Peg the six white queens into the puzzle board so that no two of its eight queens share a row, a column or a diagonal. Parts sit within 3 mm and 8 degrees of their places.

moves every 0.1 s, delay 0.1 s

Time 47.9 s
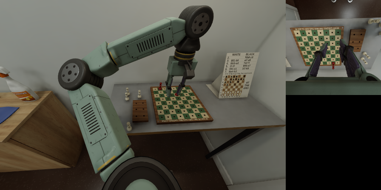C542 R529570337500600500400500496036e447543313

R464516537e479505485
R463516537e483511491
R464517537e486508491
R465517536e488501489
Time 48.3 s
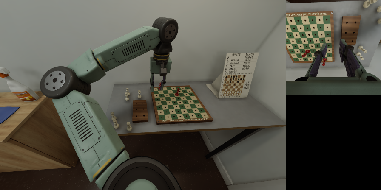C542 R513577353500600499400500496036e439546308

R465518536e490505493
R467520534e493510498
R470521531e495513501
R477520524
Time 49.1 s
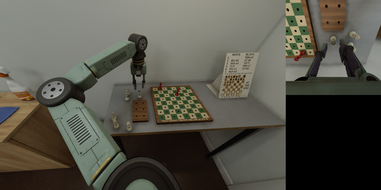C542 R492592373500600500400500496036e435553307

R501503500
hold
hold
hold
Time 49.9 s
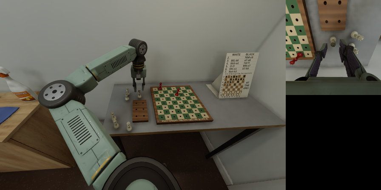C542 R492598374500600500400500495036e434555307

R501523500
R500517500500500499489
R500510499
hold
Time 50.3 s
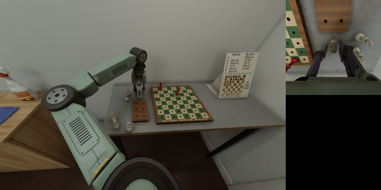C542 R492607373501600500400501496030e433561307

R500501500
R500501501500500500484
hold
R500500500
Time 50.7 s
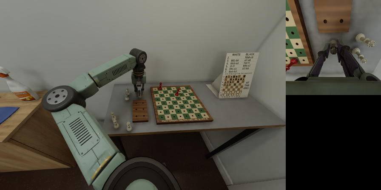C542 R492607374501600500400501496019e433561307

hold
hold
hold
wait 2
R500491500
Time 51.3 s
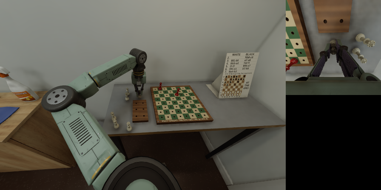C542 R492607373501600500400501496014e433561307

R502481500
R508469499
R517461499
R529460499
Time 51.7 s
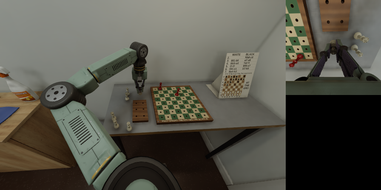C542 R496595373501600500400501496014e436554308

R540467498
R548475498
R552483498
R554489497500499500500
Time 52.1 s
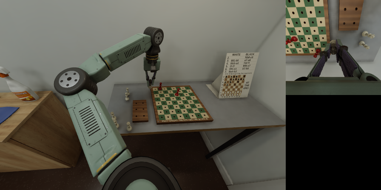C542 R515583373500600500400500496014e449547317

R554493497
R556496497500500500500
R556498498
R555500498
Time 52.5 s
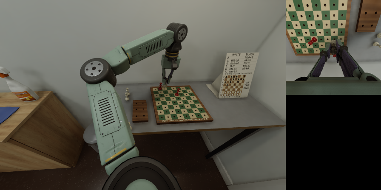C542 R540581372499600499400499495014e466544326

R554501498
R555502498
R555504498
R554509497
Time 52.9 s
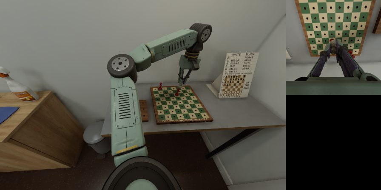C542 R563582372499600499400499495014e486543331

R552515497
R546523498
R537529499
R522529500
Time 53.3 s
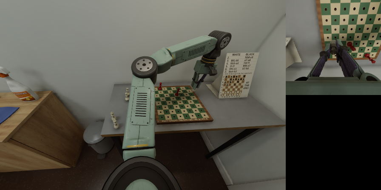C542 R582589371499600499400499495014e500546333

R511527500
R504518500
R500512500500500500500
R499506500
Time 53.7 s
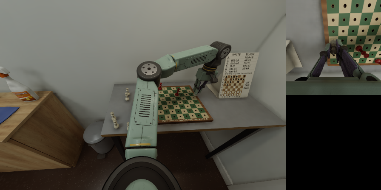C542 R587599371500600500400500495014e505552335

R500504501
hold
R500500500
hold
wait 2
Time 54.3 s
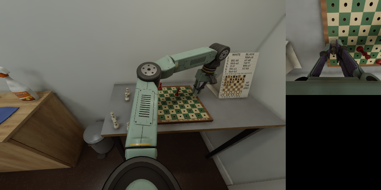C542 R586600371500600500400500495014e505552335

R500502499
R500504499
R500505499
R500505499
R500505500
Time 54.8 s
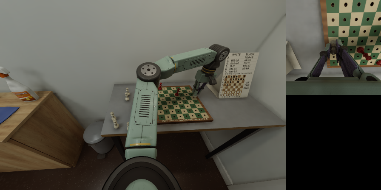C542 R587602370500600500400500495014e504553336

R500505500
R500505500
R500505500
R500505500
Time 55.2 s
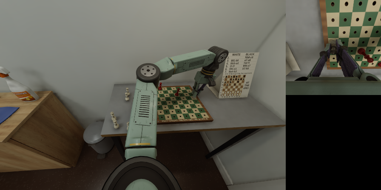C542 R586604370500600500400500495014e504554336

R500505500
hold
hold
R500501500500500500522
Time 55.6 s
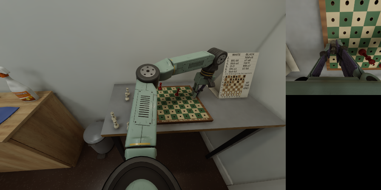C542 R586605370500600500400500495014e504555336

R500500500
hold
hold
hold
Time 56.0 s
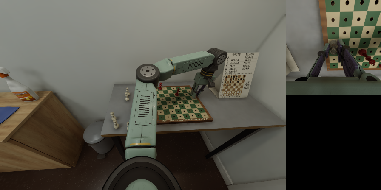C542 R586605370500600500400500495027e503555336

hold
hold
hold
R500492500
R499483500
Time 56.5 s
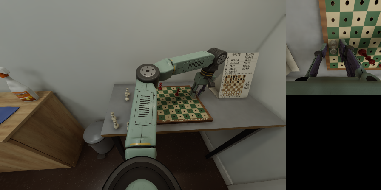C542 R586605370500600500400500495036e504555336

R497470500
R491461500
R480459500
R468464500
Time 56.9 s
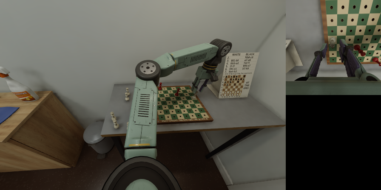C542 R583591370500600500400500495036e501547334

R457475499
R450486499e456489493
R448495499
R447500500
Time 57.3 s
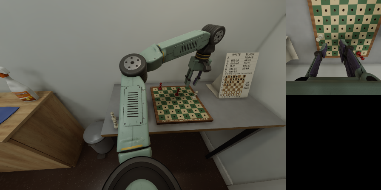C542 R564582370500600500400500495036e483542330

R447503500
R446504499
R447503499
R447503500
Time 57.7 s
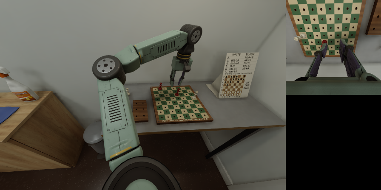C542 R544582369500600500400500495036e468543326

R447503500
R447503499
R446503499
R448503499
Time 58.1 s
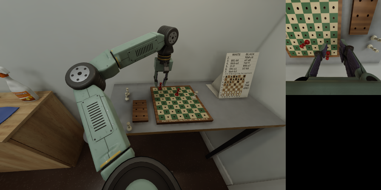C542 R521584368500600500400500495036e450546317

R447503499
R448503499
R447503500e474502473
R449505500e478491469
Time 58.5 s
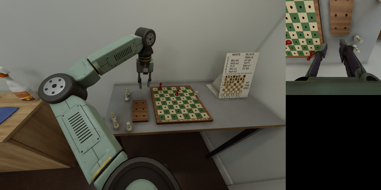C542 R498585367500600500400500495036e436550307

R452507499e481493472
R457509499
R468513500
R480514500
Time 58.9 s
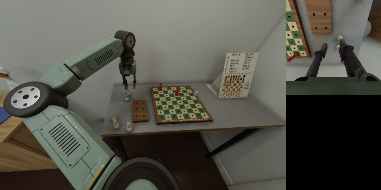C542 R475589367500600500400500495036e426551293

R490512500
R496508500
R499505500
R500503500
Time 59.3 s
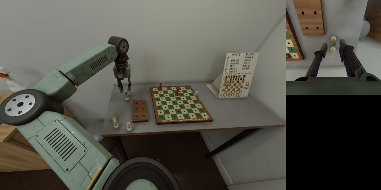C542 R471593367500600500400500495036e424553292

hold
hold
hold
R501507500500501500500
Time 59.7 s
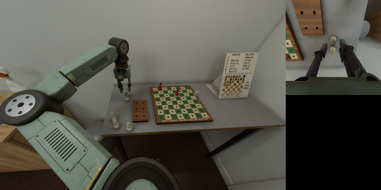C542 R471594367500600500400500495036e424553292

R501515501
R500522501
R499524501
R500521500
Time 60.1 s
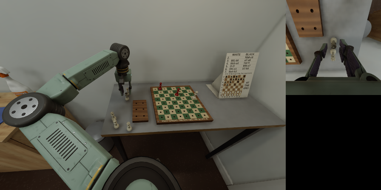C542 R471601367500600500400500496036e424556292

R500517500501500500489
R500510500
R500505500
hold
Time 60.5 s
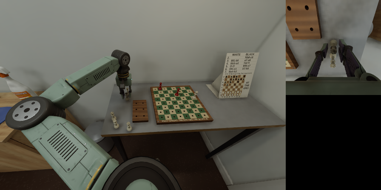C542 R471607367500600501400500496026e422560292

hold
R500500500500500500484
hold
hold
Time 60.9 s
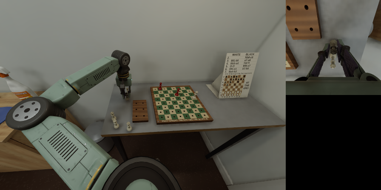C542 R471607367500600501400500496019e422560292

hold
hold
hold
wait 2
R500492500
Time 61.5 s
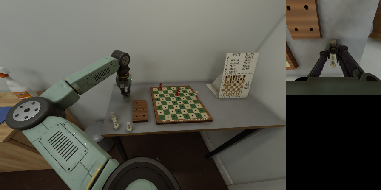C542 R471607367500600501400500496014e422560292

R501482500
R502469500
R504460501
R508453502
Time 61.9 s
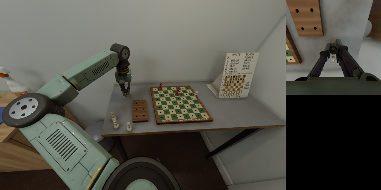C542 R472595367500600501400500496014e424554293

R514451502
R522459504
R531469506
R540485507
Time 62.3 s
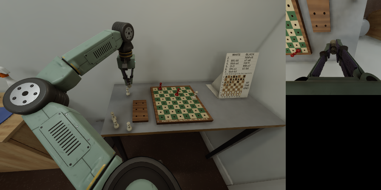C542 R479578369500600501400500496014e430546296

R547497508
R551503509e527493525
R552505510e529495525
R552504510500500499500e531497525
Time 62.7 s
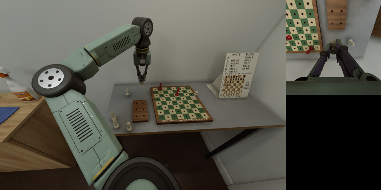C542 R499577373499600500400499496014e441542307

R552504509e534497525
R551504509
R552505509
R552504510
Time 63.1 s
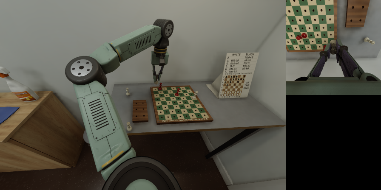C542 R522579377500600499400500496014e455540318

R551504510
R552504509
R551505509
R551505509
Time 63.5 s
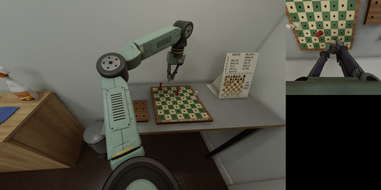C542 R548581382500600499400500496014e479542329

R551505509
R551509509
R546516509
R536526507
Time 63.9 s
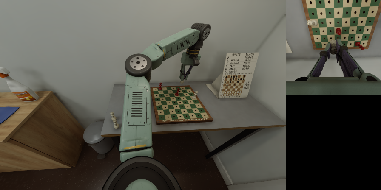C542 R569585386500600499400500496014e500545333

R524533505
R512531503
R504524501
R501517500
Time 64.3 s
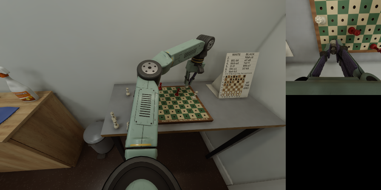C542 R576597388500600500400500496014e504551335

R500511500
R500505500
R500502500
hold
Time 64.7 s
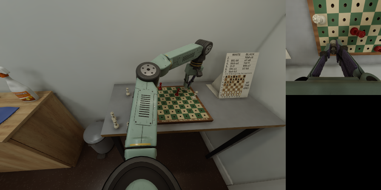C542 R576600388500600500400500496014e503552335

R500501500
hold
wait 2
R499502500
R499504500
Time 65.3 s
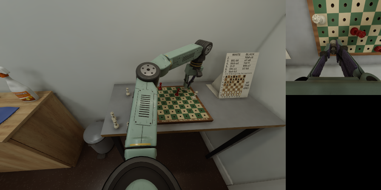C542 R576601388500600500400500496014e503553336

R499505501
R500505500
R500505500
R500504500
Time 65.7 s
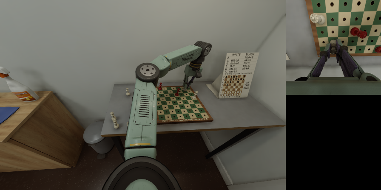C542 R576602388500600500400500496014e503554336

R500504500
R500505500
R500505500
R500504500
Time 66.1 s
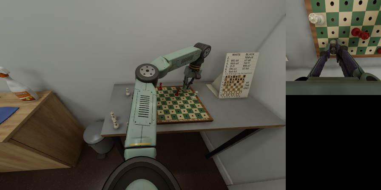C542 R576605388500600500400500496014e502555336

R500503500
hold
hold
R500501500499500500522
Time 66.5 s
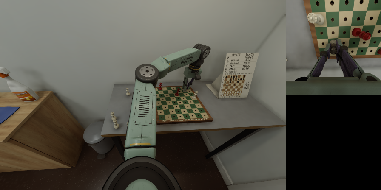C542 R576605388500600500400500496014e502555336

R500500500
hold
R500499500
hold
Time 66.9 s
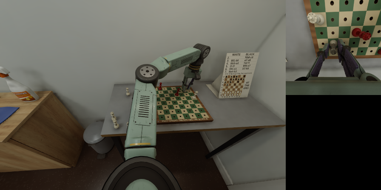C542 R576605388500600499400500496029e503555336

hold
hold
hold
R500492500
R499483500
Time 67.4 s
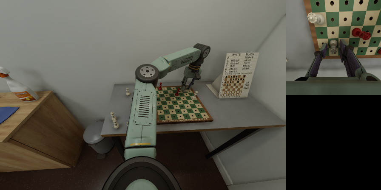C542 R576605388500600499400500496036e503555336

R496469500
R491461499
R480459499
R467464498
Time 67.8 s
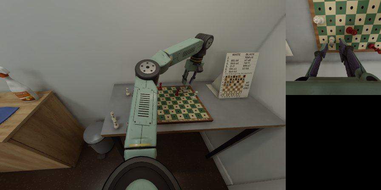C542 R573591387501600499400500496036e503549335

R455475498
R449486497e455487492
R447496497
R447501497
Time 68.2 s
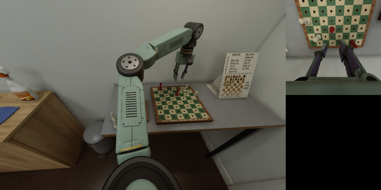C542 R554582386500600500400500496036e488543331

R446503497
R447503497500500500500
R446504497
R447503497
